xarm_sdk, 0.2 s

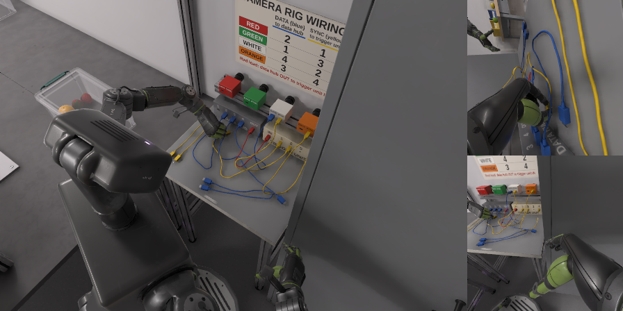R 311 -145 136, -14 61 -78, 98 22 0, 96, tips 15 -12 123, 21 106 124, 4 106 125, -13 107 122, -28 104 102. L 485 422 15, 70 -18 -70, 36 92 12, 0, tips 14 -36 124, 16 -59 126, 6 -44 73, -10 -40 65, -21 -40 58. Base. Camera 61 -356 1085, 30 50 -81, 85 -53 -1
right.set_servo_cartesian([311.3, -144.7, 135.6, -179.7, -38.8, 102.3])
right.set_gripper_position(850)
right.move_thumb(15.0, -12.0, 123.1)
right.move_index(21.1, 105.7, 124.2)
right.move_middle(4.0, 106.2, 125.3)
right.move_ring(-12.5, 106.7, 121.6)
right.move_little(-28.1, 104.4, 102.2)
left.set_servo_cartesian([485.3, 422.3, 14.8, 169.9, 45.0, 151.6])
left.set_gripper_position(0)
left.move_thumb(14.2, -36.3, 124.1)
left.move_index(15.6, -58.7, 126.2)
left.move_middle(6.2, -44.0, 73.0)
left.move_ring(-9.8, -39.9, 65.1)
left.move_little(-21.3, -39.5, 58.3)
base.move(0.0, 0.0, 0.0)

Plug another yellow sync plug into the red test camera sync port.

right.set_servo_cartesian([311.6, -144.5, 135.5, -179.7, -38.8, 102.3])
left.set_servo_cartesian([484.8, 423.8, 13.9, 169.6, 44.7, 151.4])
left.move_thumb(17.4, -61.8, 113.3)
left.move_index(20.5, -31.2, 113.3)
left.move_middle(6.3, -44.0, 70.2)
left.move_ring(-9.8, -39.9, 63.0)
left.move_little(-20.2, -39.5, 55.9)
base.move(0.2, 0.2, 0.0)
